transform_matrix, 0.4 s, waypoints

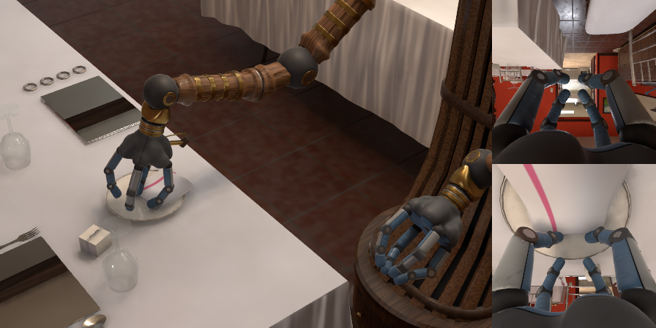R 904 -304 794, 34 0 -94, 67 71 24, 64, tips 0 -42 179, 42 0 178, 0 42 179, -42 0 179. L 653 313 884, 87 1 -50, -36 70 -61, 30, tips 0 25 179, 25 0 178, 0 -25 179, -25 0 178. Camera 1600 1093 2076, -47 -64 -61, -80 60 -1
right matrix: -0.665 0.665 0.340 0.904 0.706 0.708 -0.005 -0.304 -0.244 0.237 -0.940 0.794; gripper: 0.064; thumb: 0.000 -0.042 0.179; index: 0.042 0.000 0.178; middle: 0.000 0.042 0.179; ring: -0.042 0.000 0.179
left matrix: -0.348 -0.361 0.865 0.653 -0.710 0.704 0.008 0.313 -0.612 -0.612 -0.501 0.884; gripper: 0.030; thumb: 0.000 0.025 0.179; index: 0.025 0.000 0.178; middle: 0.000 -0.025 0.179; ring: -0.025 0.000 0.178

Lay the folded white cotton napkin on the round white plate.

right matrix: -0.669 0.658 0.345 0.915 0.703 0.711 0.006 -0.307 -0.242 0.247 -0.938 0.792; gripper: 0.067; thumb: 0.000 -0.044 0.180
left matrix: -0.348 -0.361 0.865 0.653 -0.711 0.704 0.008 0.313 -0.612 -0.612 -0.502 0.884; middle: 0.000 -0.025 0.178
